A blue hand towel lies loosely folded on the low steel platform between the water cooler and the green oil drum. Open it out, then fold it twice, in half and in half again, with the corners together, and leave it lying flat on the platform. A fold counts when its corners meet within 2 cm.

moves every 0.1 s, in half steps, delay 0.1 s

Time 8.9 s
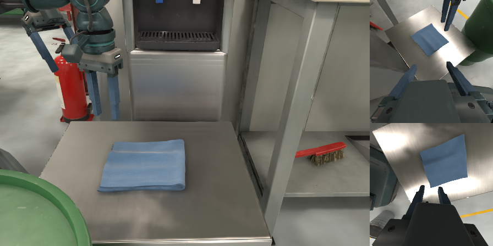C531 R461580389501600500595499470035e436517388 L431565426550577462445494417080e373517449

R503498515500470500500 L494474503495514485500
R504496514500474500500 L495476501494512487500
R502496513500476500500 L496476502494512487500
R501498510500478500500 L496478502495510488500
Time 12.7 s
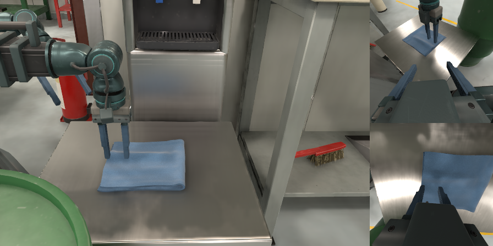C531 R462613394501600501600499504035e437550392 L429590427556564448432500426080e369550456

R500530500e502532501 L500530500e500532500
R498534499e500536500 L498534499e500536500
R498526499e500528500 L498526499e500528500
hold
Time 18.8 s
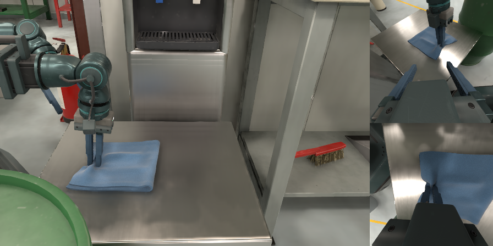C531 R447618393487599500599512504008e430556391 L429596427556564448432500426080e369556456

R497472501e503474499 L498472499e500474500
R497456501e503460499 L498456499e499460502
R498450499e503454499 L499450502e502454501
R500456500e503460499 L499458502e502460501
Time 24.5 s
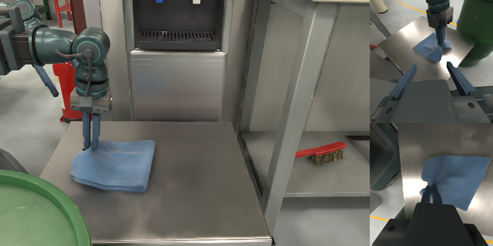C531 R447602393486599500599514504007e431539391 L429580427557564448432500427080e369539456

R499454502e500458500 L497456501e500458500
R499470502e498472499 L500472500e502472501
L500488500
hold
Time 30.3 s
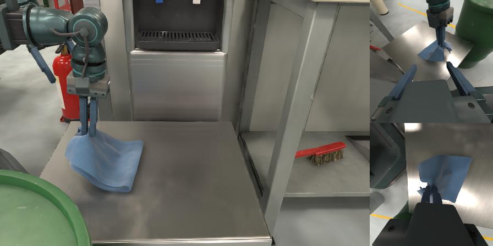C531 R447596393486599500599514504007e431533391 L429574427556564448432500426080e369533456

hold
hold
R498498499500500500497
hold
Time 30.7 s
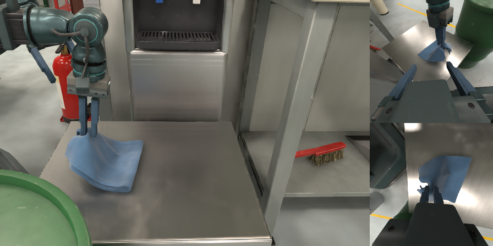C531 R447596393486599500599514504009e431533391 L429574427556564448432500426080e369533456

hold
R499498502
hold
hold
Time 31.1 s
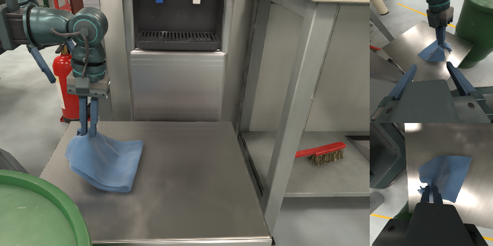C531 R447596393486599500599514504009e431533392 L429574427556564448432500426080e369533456

R500498500500500500505
hold
hold
R498498499500500500496
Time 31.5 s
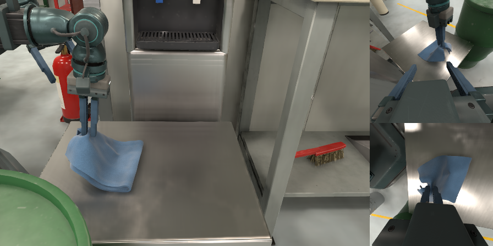C531 R447596393486599500599514504014e431533391 L429574427556564448432500426080e369533456

hold
hold
hold
hold
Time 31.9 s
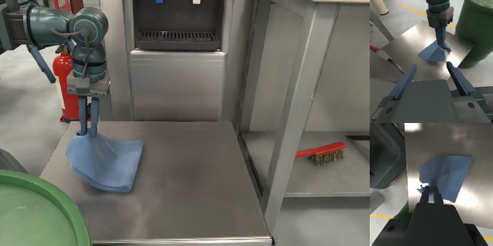C531 R447596393486599500599514504010e431533391 L429574427556564448432500426080e369533456

hold
hold
hold
R499498502500500500503
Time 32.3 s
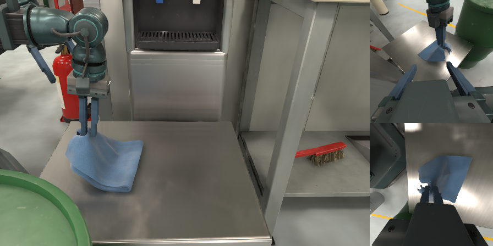C531 R447596393486599500599514504010e431533391 L429574427556564448432500426080e369533456

hold
hold
hold
R498498499500500500503
R498498499500500500497
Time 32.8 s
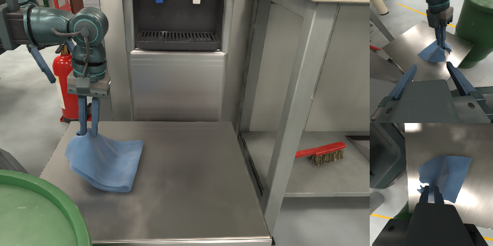C531 R447596393486599500599514504013e431533391 L429574427556564448432500426080e369533456

hold
hold
hold
hold
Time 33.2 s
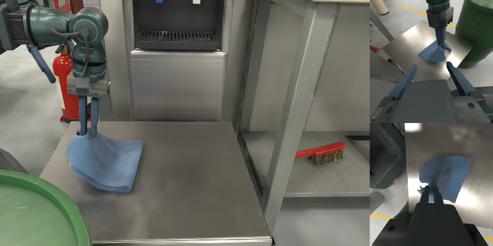C531 R447596393486599500599514504011e431533391 L429574427556564448432500426080e369533456

hold
hold
hold
hold
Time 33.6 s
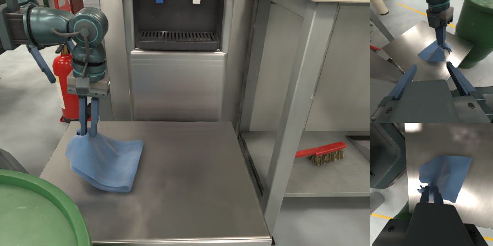C531 R447596393486599500599514504011e431533391 L429574427556564448432500426080e369533456

hold
hold
hold
hold
hold
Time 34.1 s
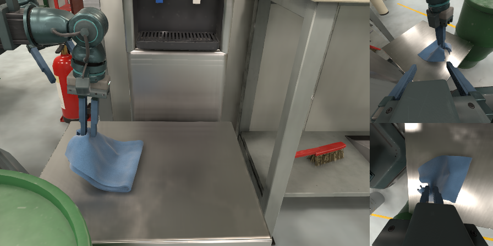C531 R447596393486599500599514504011e431533391 L429574427556564448432500426080e369533456

hold
R500498500501500498497
R500498500501500498509
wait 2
R497498501498500499497
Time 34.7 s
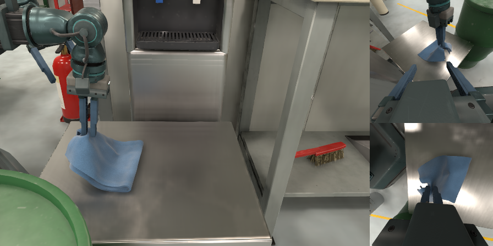C531 R447596393487599501599513504009e431533391 L429574427556564448432500426080e369533456

R497498501498500499497
R500498500500500500500
R500498500
hold
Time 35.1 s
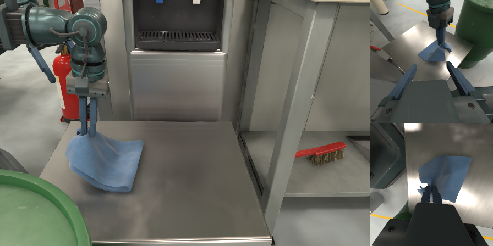C531 R447596393487599500599513504007e430533391 L429574427556564448432500426080e369533456

hold
hold
hold
hold
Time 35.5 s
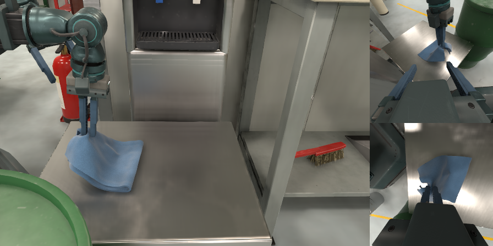C531 R447596393487599500599513504008e430533391 L429574427556564448432500426080e369533456

hold
hold
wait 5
R509498501
R520498502
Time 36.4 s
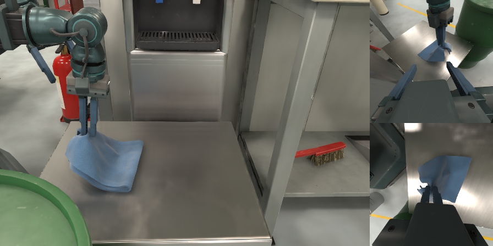C531 R447596393487599500599513504008e431533391 L429574427556564448432500426080e369533456

R530498501
R532498500
R535498499
R537498500
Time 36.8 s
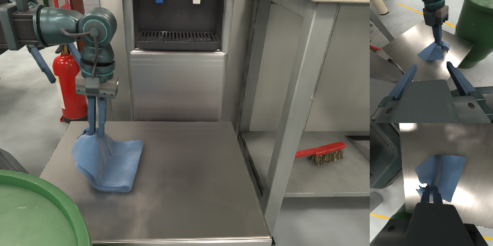C531 R454596393487599500599513504008e438533392 L429574427556564448432500426080e369533456

R538498502
R538498502
R538498502
R539498500
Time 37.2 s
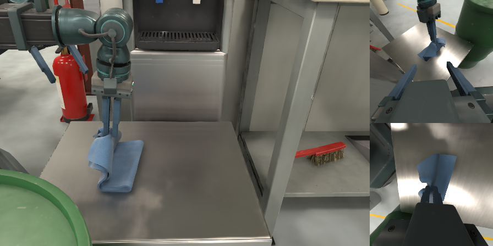C531 R461596393487599500599513504008e446533392 L429574427556564448432500426080e369533456

R537498500
R531498502
R526498503
R521498503
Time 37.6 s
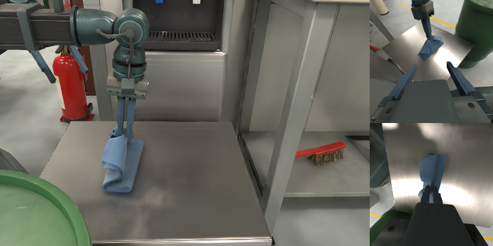C531 R470596394487599500599513504008e453533392 L429574427556564448432500426080e369533456

R512498503
hold
hold
hold
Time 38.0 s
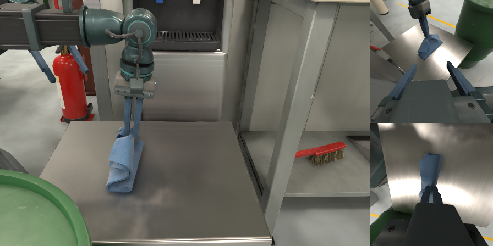C531 R471596394487599500599513504008e455533392 L429574427556564448432500426080e369533456

hold
hold
hold
hold
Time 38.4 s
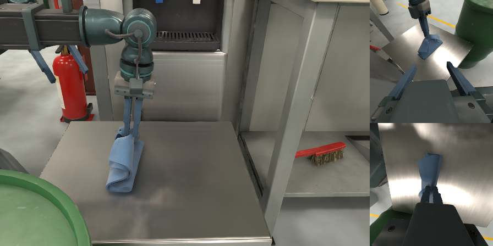C531 R471596394487599500599513504008e455533392 L429574427556564448432500426080e369533456

hold
R500492500 L497492501
R500478500e502480501 L497478501e500480500
R498460499e502464501 L498460499e502464501
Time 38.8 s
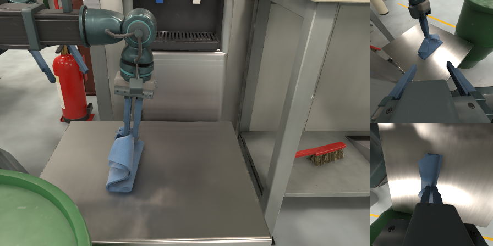C531 R471594394487599500599513504008e455532392 L429572427556564448432500426080e369532456

R498448499e502454501 L500448500e501454503
R498448499e502454501 L500448500e501454503
R500454500e502458501 L499456502e502458501
R500468500e500472500 L497470501e500472500
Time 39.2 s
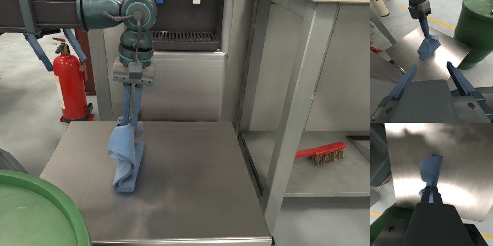C531 R471585394487599500599513504008e455522392 L429563427556564448432500427080e369522456

hold
hold
R497500501
hold
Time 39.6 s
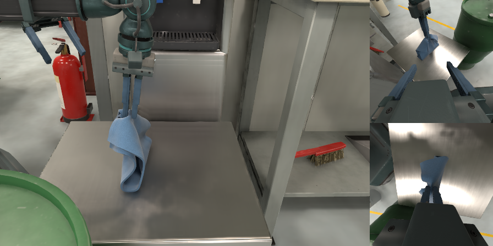C531 R471583394487599500599513504008e455521392 L429561427556564448432500426080e369521456

hold
hold
hold
hold
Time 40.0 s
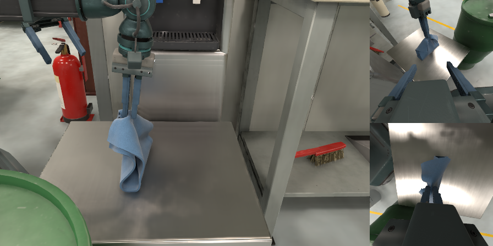C531 R471583394487599500599513504008e455521392 L429561427556564448432500426080e369521456

hold
hold
hold
hold
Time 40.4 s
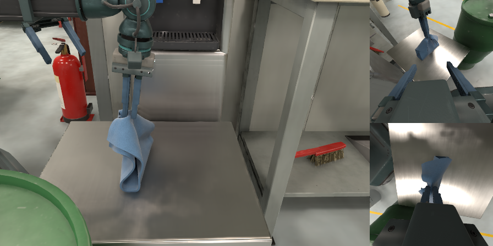C531 R471583394487599500599513504008e455521392 L429561428556564448432500426080e369521456

hold
hold
hold
hold
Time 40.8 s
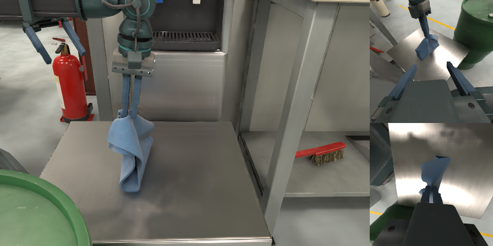C531 R471583394487599500599513504008e455521392 L429561427556564448432500426080e369521456

hold
hold
hold
hold
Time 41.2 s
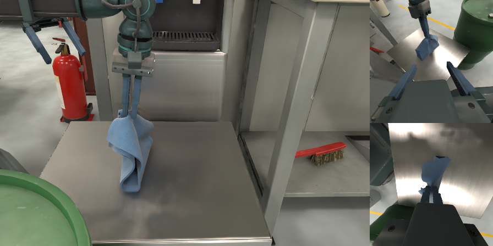C531 R471583394487599500599513504008e455521392 L429561427556564448432500426080e369521456

hold
hold
hold
hold
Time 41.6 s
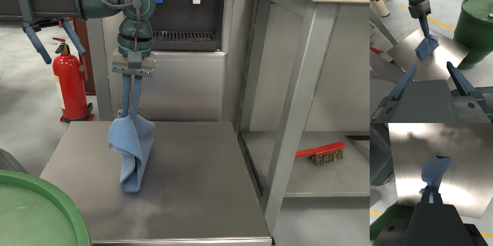C531 R471583394487599500599513504008e455521392 L429561427556564448432500426080e369521456

hold
hold
hold
hold
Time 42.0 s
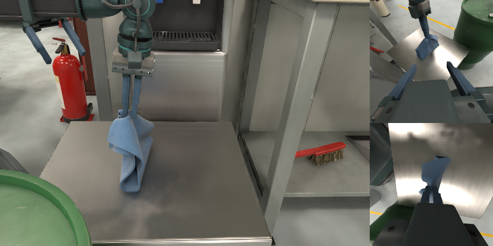C531 R471583394487599500599513504008e455521392 L429561427556564448432500426080e369521456

hold
R500494500 L498494499
R500482500e502486501 L498482499e502486501
R498464499e502468501 L500464500e502468501
R497448501e502456501 L499448502e501456503
